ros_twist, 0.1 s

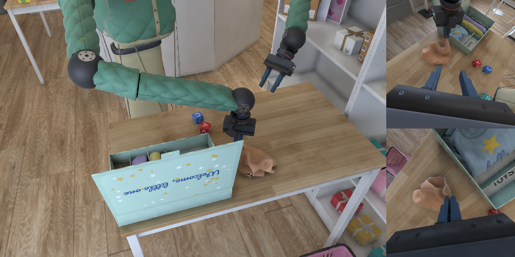R 824 117 127, 0 0 -100, -63 -78 0, 3. L 701 317 247, 26 -66 -71, -93 -36 0, 44. Base. Camera 1492 -335 962, -67 28 -68, 42 91 -4

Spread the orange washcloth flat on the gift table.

right_twist: {linear: {x: -0.011, y: 0.029, z: 0.144}, angular: {x: 0.01, y: -0.01, z: -0.22}}
right_gripper: {position: 0.001}
left_twist: {linear: {x: 0.000, y: 0.000, z: 0.000}, angular: {x: 0.00, y: 0.00, z: 0.00}}
left_gripper: {position: 0.044}
cmd_vel: {linear: {x: 0.000, y: 0.000}, angular: {z: 0.00}}
